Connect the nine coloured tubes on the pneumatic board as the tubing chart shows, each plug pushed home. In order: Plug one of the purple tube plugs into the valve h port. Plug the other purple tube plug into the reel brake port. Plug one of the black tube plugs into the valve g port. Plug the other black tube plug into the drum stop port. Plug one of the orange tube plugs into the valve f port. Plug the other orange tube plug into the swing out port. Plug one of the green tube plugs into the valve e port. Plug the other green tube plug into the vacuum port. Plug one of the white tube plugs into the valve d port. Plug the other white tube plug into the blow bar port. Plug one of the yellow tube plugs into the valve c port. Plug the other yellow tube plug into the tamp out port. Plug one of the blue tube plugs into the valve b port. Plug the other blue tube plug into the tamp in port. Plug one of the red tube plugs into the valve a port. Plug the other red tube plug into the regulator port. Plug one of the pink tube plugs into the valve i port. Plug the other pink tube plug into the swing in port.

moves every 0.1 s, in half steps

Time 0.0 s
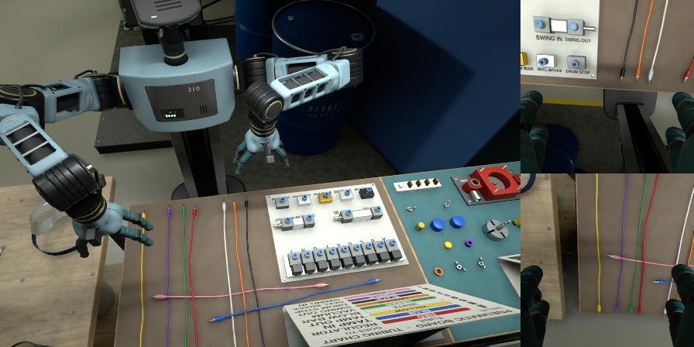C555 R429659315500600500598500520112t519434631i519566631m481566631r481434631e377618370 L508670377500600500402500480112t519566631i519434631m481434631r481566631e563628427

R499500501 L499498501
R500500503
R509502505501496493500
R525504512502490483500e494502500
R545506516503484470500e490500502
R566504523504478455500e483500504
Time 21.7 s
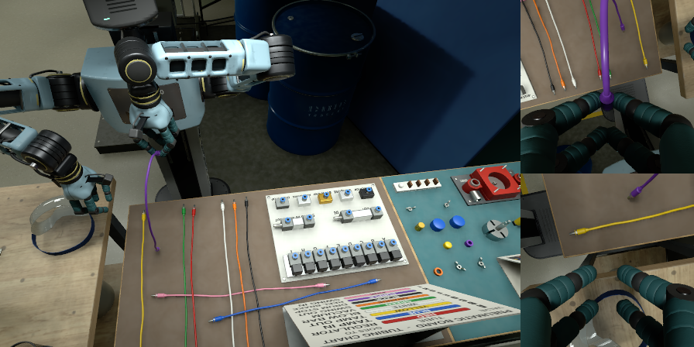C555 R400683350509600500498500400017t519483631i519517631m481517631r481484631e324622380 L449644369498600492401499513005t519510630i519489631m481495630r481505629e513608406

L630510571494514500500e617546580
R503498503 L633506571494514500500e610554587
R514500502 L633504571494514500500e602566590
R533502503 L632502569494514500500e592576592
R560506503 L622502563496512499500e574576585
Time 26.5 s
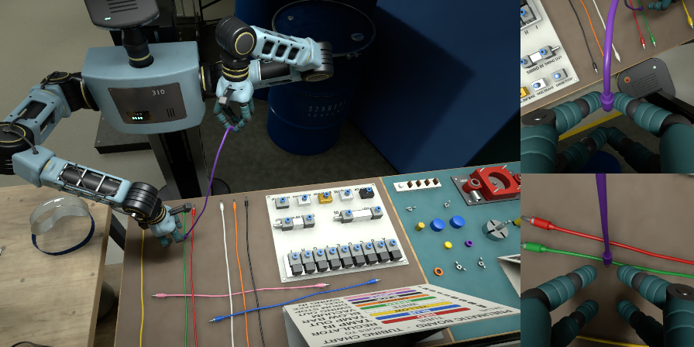C555 R444714344514599507534502406017t519483631i519517631m481517631r481484631e366637360 L490645390495599485404499528005t519511630i519489631m481495630r481505629e545631436

R500518503497500500500
R502536504
R503552506496498502500
R503554506e520522496
R503546506e518518498
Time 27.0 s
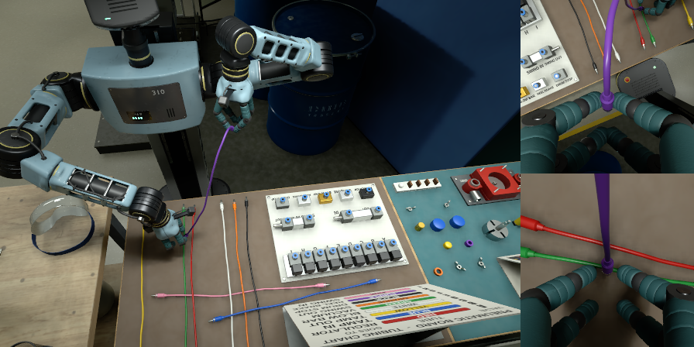C555 R445722344513599505535500406017t519483631i519517631m481517631r481484631e368640359 L490645390495599485404499528005t519511630i519489631m481495630r481505629e545631436

R502532504
R500518503
hold
hold
Rt500505500i500496500m500496500r500504500
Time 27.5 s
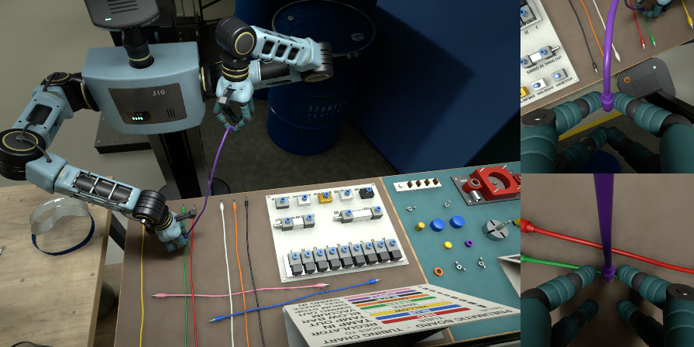C555 R445726344513599505535500406017t519483631i519516631m481516631r481484631e369641359 L490645390495599485404499528005t519511630i519489631m481495630r481505629e544631436

hold
R499498501t500506500i500496500m500496500r500504500
Rt500506500i500496500m500496500r500504500
Rt500501500i500501500m500496500r500504500
Rt500499499m500496500r500504500
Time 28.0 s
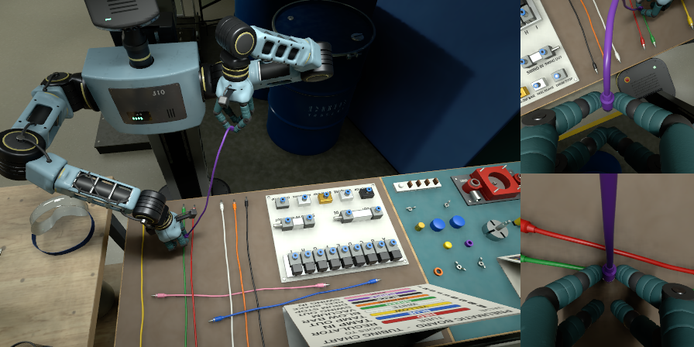C555 R445726344513599505535500406010t519489632i519515632m481510631r481490631e369641359 L490645390495599485404499528005t519511630i519489631m481495630r481505629e544631436

Ri500500499m500496500r500504500
Rm500496500r500504500
Rm500496500r500504500
Rt500509497i500487495m500488494r500512494
Rt500518492i500473487m500476485r500524485
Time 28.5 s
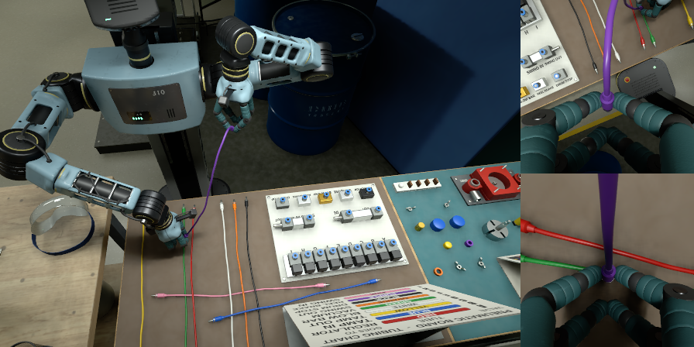C555 R445726344513599505535500406007t519490630i519513630m481506630r481494630e369641359 L490645390495599485404499528005t519511630i519489631m481495630r481505629e544631436

Rt500524486i500465478m500467475r500533475 Li500536474
Rm500469476r500531476
Rt500522487r500531476
Rm500469477r500531477
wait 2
R496486502
R496472502 L497498500
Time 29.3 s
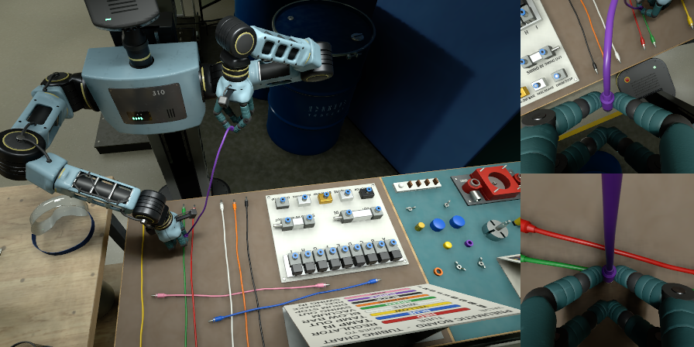C555 R445725344513599505535500406005t519491630i519512630m481505630r481495630e369641359 L490645390495599485404499528005t519511630i519489631m481495630r481505629e544631436

R497446500 L491500489497498500500
R494424497500502497500 L485504472492498500500
R484408491501504493500e465460509 L472508442485494502500
R468402479501508487500 L462512417480492504500
R452400464502514480500 L453514394475490504500
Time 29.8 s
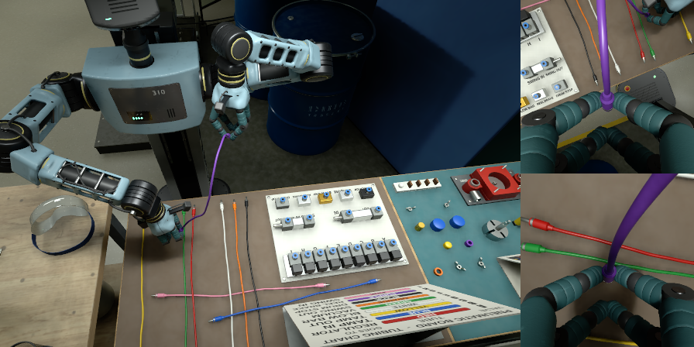C555 R444711343517599505533499406005t519491630i519512630m481505630r481495630e363635360 L487646382495598479403500525005t519511630i519489631m481495630r481505629e543629433

R436402452505518474500 L447518383473490505500e477476449
R427402444506522470500 L445518376471490506500e474476446
R422402442506522467500 L445518376469490504500e469476445
R422402442504524466500 L445518376468490506500
R422402442504522466500 L446518375468490506500
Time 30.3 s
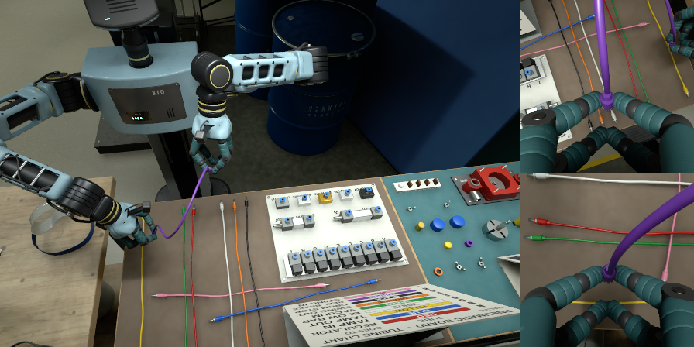C555 R431691332537593504518497402005t519491630i519512630m481505630r481495630e342632365 L477650357494592462402502518005t519511630i519489631m481495630r481505629e538624421

R424404441503524467500 L446518375468490506500
R424404441503524467500e432506533 L446518375468490506500
R425404440503524467500e442506531 L446520375468490506500
R427404441504522466500e452506529 L446520375468490506500
R430406444503522467500 L448518379469490507500
